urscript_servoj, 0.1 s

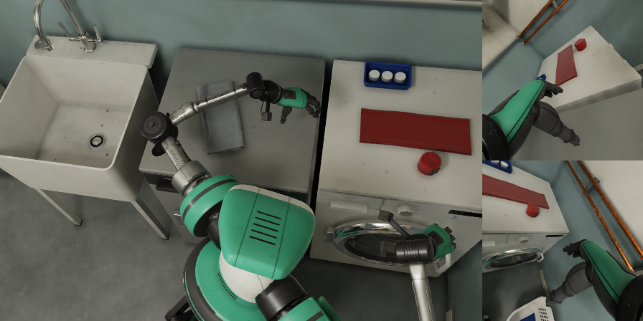R joints 127 70 -74 125 -93 95 -125, 459 -220 203, -1 0 -100, 100 0 -1, 96, tips 15 -12 123, 21 106 124, 4 106 125, -13 107 122, -28 104 102. L joints 89 96 -57 118 105 -57 -8, 494 333 117, 14 -8 -99, -85 50 -16, 96, tips 16 12 123, 21 -101 126, 4 -106 125, -13 -107 122, -29 -104 102. Torso joints 141. Camera -34 -316 1366, 20 44 -87, 82 -56 -10
servoj([2.2180, 1.2158, -1.2844, 2.1895, -1.6187, 1.6572, -2.1887]) # right
rq_move(0) # right
set_thumb([0.015, -0.012, 0.123]) # right
set_index([0.021, 0.106, 0.124]) # right
set_middle([0.004, 0.106, 0.125]) # right
set_ring([-0.013, 0.107, 0.122]) # right
set_little([-0.028, 0.104, 0.102]) # right
servoj([1.5470, 1.6812, -0.9981, 2.0659, 1.8346, -1.0024, -0.1330]) # left
rq_move(0) # left
set_thumb([0.016, 0.012, 0.123]) # left
set_index([0.021, -0.101, 0.126]) # left
set_middle([0.004, -0.106, 0.125]) # left
set_ring([-0.013, -0.107, 0.122]) # left
set_little([-0.029, -0.104, 0.102]) # left
set_torso([0.141])

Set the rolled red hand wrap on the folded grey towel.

servoj([2.2176, 1.2168, -1.2843, 2.1891, -1.6179, 1.6564, -2.1894]) # right
servoj([1.5357, 1.4861, -0.9643, 2.0375, 1.6577, -1.0426, 0.0361]) # left
set_thumb([0.015, 0.012, 0.123]) # left
set_index([0.021, -0.106, 0.124]) # left
set_ring([-0.013, -0.107, 0.121]) # left
set_little([-0.028, -0.105, 0.102]) # left
